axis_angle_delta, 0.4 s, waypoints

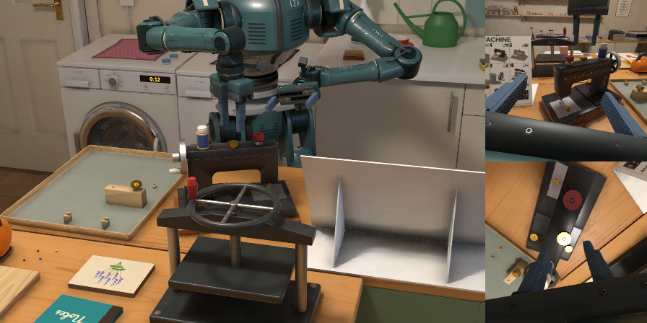R 568 -284 266, 0 0 -100, 92 39 0, 50. L 414 -74 229, 76 -64 -6, -64 -74 -21, 110. Base. Camera 2088 -742 888, -87 27 -42, 31 95 -3

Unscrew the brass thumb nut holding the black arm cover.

right position: -0.2 0.0 -0.8; rotation: 0.00 0.01 -1.00 17.8; gripper: 4.6
left rotation: -0.62 0.79 0.00 0.2
base: 0.0 0.0 0.0
